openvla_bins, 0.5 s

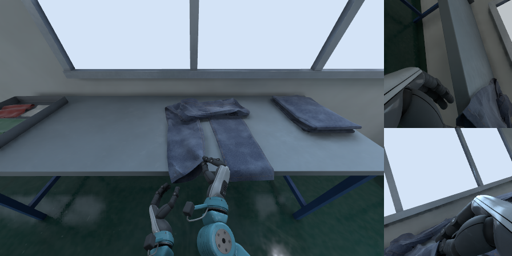R 49 115 461, -40 -36 84, 78 -62 11, 0, tips 14 40 125, 22 48 125, 2 49 125. L -77 226 475, 44 -65 62, 75 -11 -65, 41, tips 15 -19 124, 21 -75 126, 4 -75 126. Base. Head 0 40. Camera 465, 0 -77 -64

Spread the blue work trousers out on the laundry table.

128 128 128 128 128 128 1 128 128 128 128 128 128 128 128 128 132 131 134 118 150 100 111 128 128 128 128 128 128 128 128 128 128 128 128 128 128
